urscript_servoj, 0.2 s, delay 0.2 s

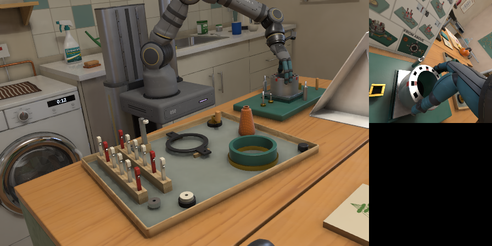R joints -28 28 21 94 -51 67 110, 453 251 958, -1 2 -100, 77 -63 -2, 81, tips 13 -12 103, 18 93 102, 4 91 105. Torso joints 537. Base. Camera 1107 -754 1264, -72 59 -36, 66 75 -9
servoj([-0.4895, 0.4885, 0.3696, 1.6445, -0.8867, 1.1671, 1.9279])
rq_move(0)
set_thumb([0.013, -0.012, 0.103])
set_index([0.018, 0.093, 0.102])
set_middle([0.004, 0.091, 0.105])
set_torso([0.537])
set_base([0.000, 0.000, 0.0000])

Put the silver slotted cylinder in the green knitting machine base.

servoj([-0.4943, 0.4982, 0.3650, 1.6554, -0.8959, 1.1535, 1.9459])
rq_move(14)
set_thumb([0.010, 0.006, 0.105])
set_index([0.017, 0.072, 0.106])
set_middle([0.005, 0.071, 0.106])
set_base([0.000, 0.000, -0.0003])
